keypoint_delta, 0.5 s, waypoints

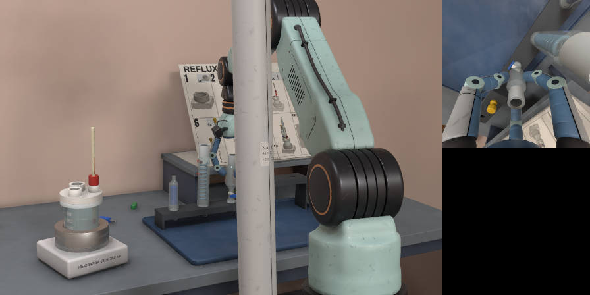R 38 394 1547, 0 100 0, -54 0 84, 27, tips 0 -21 146, 19 11 146, -18 10 146. Base. Camera 1403, 1 21 98, 100 -3 0

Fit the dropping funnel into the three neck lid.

R499493501492501513507501488t500507498i490494496m509495496 B500500500
